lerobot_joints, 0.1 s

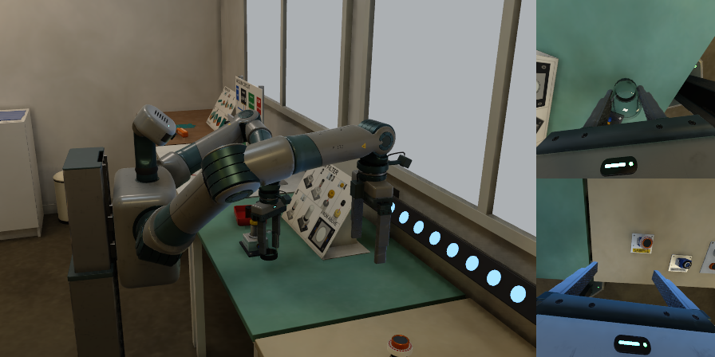R joints -21 133 28 85 129 -93 15, 540 -481 338, 0 0 -100, 0 -100 0, 128. L joints 113 28 -107 128 -77 73 42, 440 83 83, 0 -1 -100, -81 -59 0, 57. Torso joints 552. Base. Camera 38 -1575 890, 22 92 -31, 97 -23 0
{"right_j1.pos": -21.1, "right_j2.pos": 132.9, "right_j3.pos": 28.2, "right_j4.pos": 85.4, "right_j5.pos": 129.3, "right_j6.pos": -93.2, "right_j7.pos": 15.2, "right_grip.pos": 100, "left_j1.pos": 113.0, "left_j2.pos": 27.9, "left_j3.pos": -106.7, "left_j4.pos": 128.3, "left_j5.pos": -77.3, "left_j6.pos": 73.0, "left_j7.pos": 41.7, "left_grip.pos": 44, "t1.pos": 551.8, "forward.pos": 0.0, "left.pos": 0.0, "turn_left.pos": 0.0}

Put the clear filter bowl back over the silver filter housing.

{"right_j1.pos": -21.1, "right_j2.pos": 132.9, "right_j3.pos": 28.2, "right_j4.pos": 85.3, "right_j5.pos": 129.3, "right_j6.pos": -93.2, "right_j7.pos": 15.1, "right_grip.pos": 100, "left_j1.pos": 120.8, "left_j2.pos": 35.7, "left_j3.pos": -108.4, "left_j4.pos": 130.3, "left_j5.pos": -70.7, "left_j6.pos": 74.6, "left_j7.pos": 62.2, "left_grip.pos": 36, "t1.pos": 551.7, "forward.pos": 0.0, "left.pos": 0.0, "turn_left.pos": 0.0}
